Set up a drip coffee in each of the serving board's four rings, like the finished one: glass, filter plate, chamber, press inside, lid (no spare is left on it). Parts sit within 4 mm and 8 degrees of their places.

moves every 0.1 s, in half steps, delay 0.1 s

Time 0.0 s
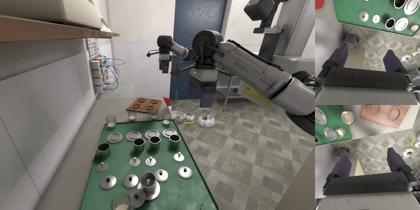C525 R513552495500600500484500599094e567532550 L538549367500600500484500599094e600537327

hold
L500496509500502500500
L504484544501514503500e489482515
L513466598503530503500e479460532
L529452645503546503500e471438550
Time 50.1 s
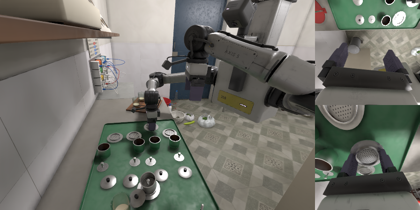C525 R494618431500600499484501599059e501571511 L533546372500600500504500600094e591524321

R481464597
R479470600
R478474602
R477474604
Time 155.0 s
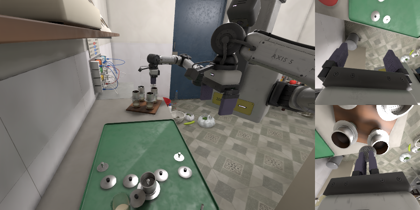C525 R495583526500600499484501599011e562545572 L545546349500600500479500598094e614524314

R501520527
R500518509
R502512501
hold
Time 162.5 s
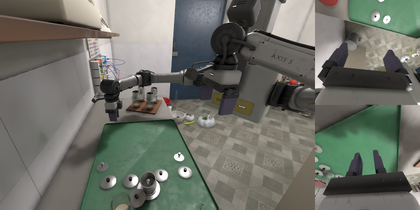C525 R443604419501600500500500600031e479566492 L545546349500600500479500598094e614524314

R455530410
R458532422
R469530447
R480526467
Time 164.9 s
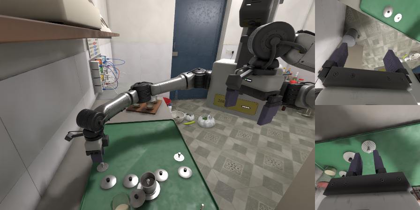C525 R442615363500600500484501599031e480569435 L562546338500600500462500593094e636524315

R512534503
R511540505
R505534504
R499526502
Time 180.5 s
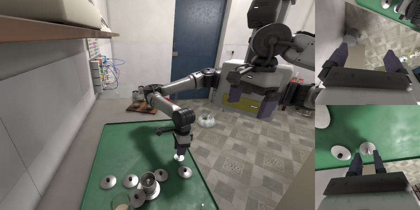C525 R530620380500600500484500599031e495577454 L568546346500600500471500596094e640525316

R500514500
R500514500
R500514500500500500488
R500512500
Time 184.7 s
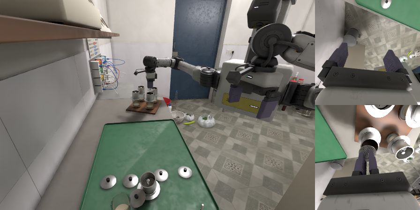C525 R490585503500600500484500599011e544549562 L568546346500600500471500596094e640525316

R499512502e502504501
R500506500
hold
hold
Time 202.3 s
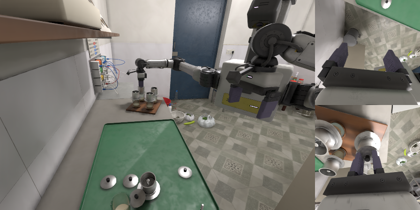C525 R469592541500600500484500599025e547552564 L568546345500600500471500596094e640525316

R506458481
R511464466
R515472452500500500505
R521482435
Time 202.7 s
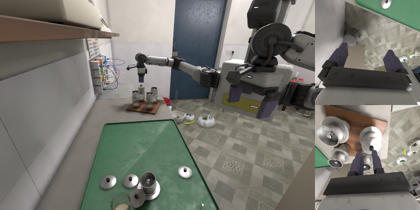C525 R471583537500600500484500599025e546550563 L568546346500600500471500596094e640525316

R525488421e487502494
R528494408e478506490
R533498398e473504488
R534504395e469504486
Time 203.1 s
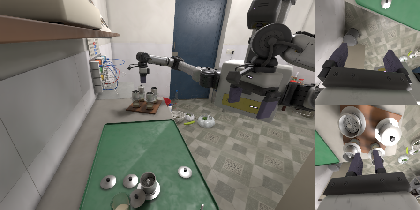C525 R476580520500600500484500599030e544550562 L568546346500600500471500596094e640525317

R534508395e461504480
R533512397
R533514398
R535518397
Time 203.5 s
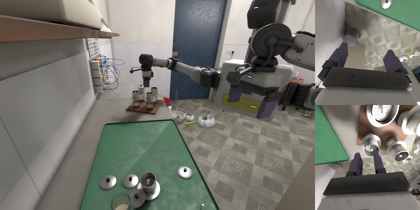C525 R484581497500600501484499599030e536551558 L568546346500600500471500596094e640525316

R538518396
R538514396
R534514399
R533518398
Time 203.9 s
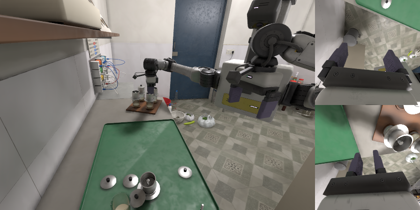C525 R493584475500600501484499599030e523552549 L568546346500600500471500596094e640525316

R531520398
R531520398
R534520399
R535522402e440518409
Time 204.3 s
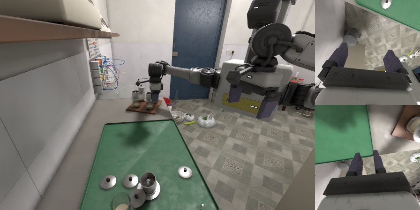C525 R500588453500600500484500599030e507556533 L568546346500600500471500596094e640525316

R534522399e445514398
R534522395
R536524396
R536526396
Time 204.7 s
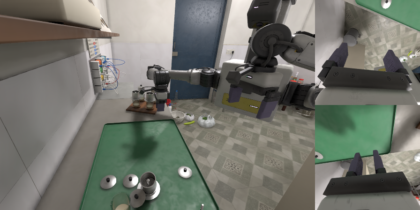C525 R508593431500600500484500599030e495560510 L568546346500600500471500596094e640525316

R534526395
R533528397
R533528397e492518391
R533528397e500514388
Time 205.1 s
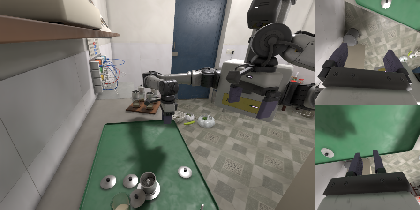C525 R516599408500600501484499599030e490565484 L568546345500600500471500596094e640525316

R534526399
R534528401
R532528400
R529532401
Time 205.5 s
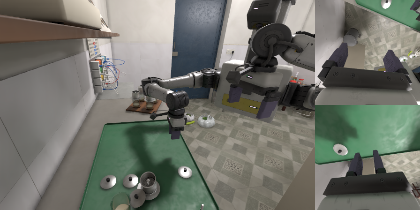C525 R524605386500600501484499599030e492569460 L568546346500600500471500596094e640525317

R527534405
R526538417
R524538432
R515534456
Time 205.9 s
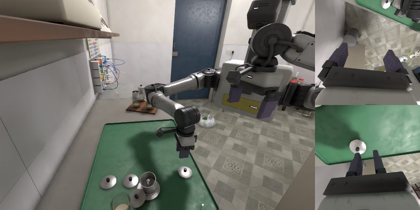C525 R531613365500600501484499599030e499573440 L568546345500600500471500596094e640525317

R506530476
R500522491
R498512499
R497504501
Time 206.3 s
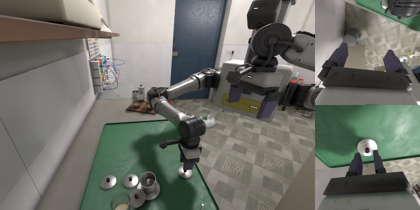C525 R533619359500600500484500599030e502576434 L568546346500600500471500596094e640525317

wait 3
R500500500
hold
hold
R500514500
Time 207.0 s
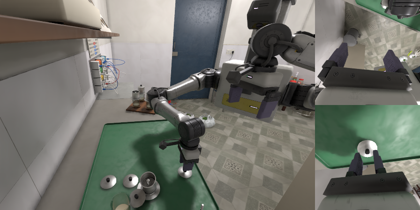C525 R533620359500600500484500599030e502576434 L568546345500600500471500596094e640525317

R500526500
R500530500
R500528500498500499490
R500520500
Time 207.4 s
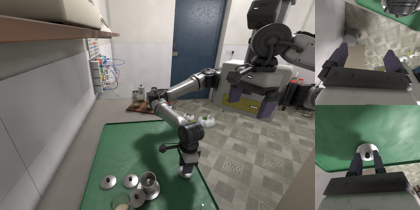C525 R533625359500600500484500599030e503579434 L568546346500600500471500596094e640525317

R502512501500500500500
hold
hold
R500500500500500500487
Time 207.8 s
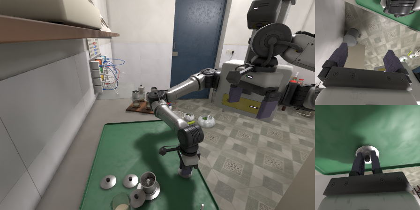C525 R533627359500600500484500599020e503580435 L568546345500600500471500596094e640525317

hold
hold
hold
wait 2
R500478500
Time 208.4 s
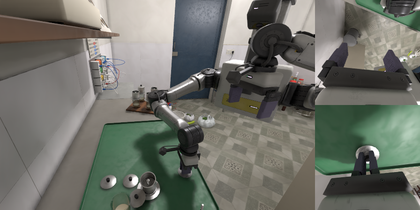C525 R533627359500600500484500599012e503580435 L568546346500600500471500596094e640525317

R499458502
R497450507
R494452517
R492454532
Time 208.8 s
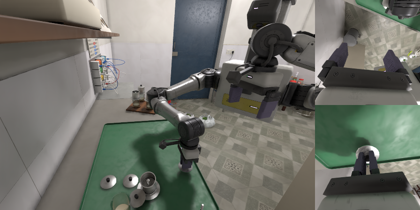C525 R533619360500600499484501599012e502577435 L568546345500600500471500596094e640525317

R491454549
R489456568
R485458583
R481462595
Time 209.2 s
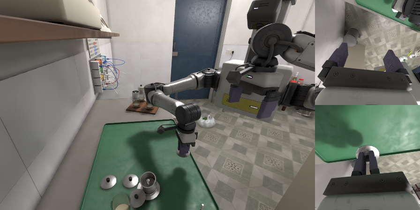C525 R530609372500600499483501599012e497572444 L568546345500600500471500596094e640525317

R481466601
R481468601
R480470603
R479470605
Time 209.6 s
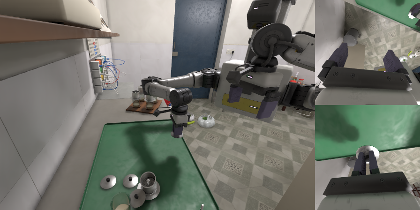C525 R526601393500600499484501599012e491568464 L568546345500600500471500596094e640525317

R479472605
R479476605
R479480605
R481480606e524472623
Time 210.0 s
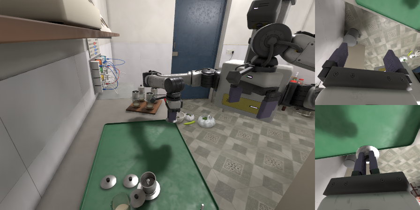C525 R521595416500600499484501599012e490564488 L568546345500600500471500596094e640525317

R481480606
R479482605
R479488605
R479488605
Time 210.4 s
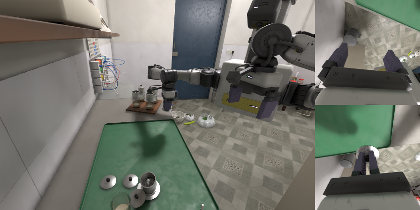C525 R516591439500600499484501599012e497559515 L568546346500600500471500596094e640525316

R479486605
R481484606
R482482604
R480482603e596484585
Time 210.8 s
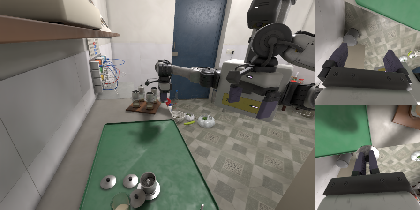C525 R512588462500600499483501599012e514554540 L568546346500600500471500596094e640525316

R477482604e598492575
R477484604
R479486605
R478488607
